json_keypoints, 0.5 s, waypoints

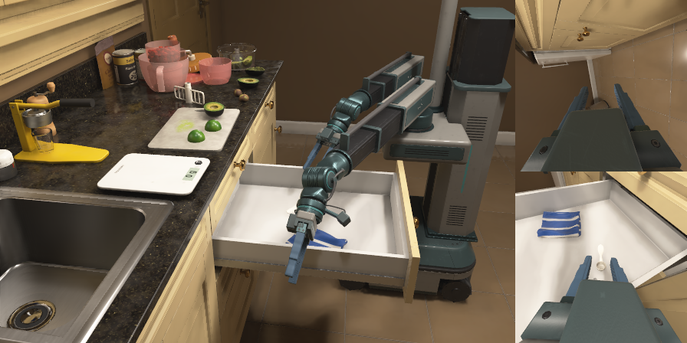R 382 498 737, 42 68 -61, 85 -53 0, 35. L 381 1011 745, 17 80 -57, -5 -57 -82, 50. Camera 289 1776 1420, 18 -86 -48, -98 -19 -3
{"right": {"points": [331.5, 417.1, 810.0, 358.1, 512.7, 737.1, 405.1, 483.5, 737.0]}, "left": {"points": [360.5, 914.8, 813.5, 379.1, 991.2, 716.4, 382.7, 1031.1, 773.4]}}

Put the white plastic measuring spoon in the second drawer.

{"right": {"points": [318.5, 396.7, 821.4, 349.1, 498.8, 759.7, 396.2, 469.6, 759.5]}, "left": {"points": [360.5, 914.9, 813.1, 379.1, 991.3, 716.0, 382.8, 1031.2, 773.0]}}
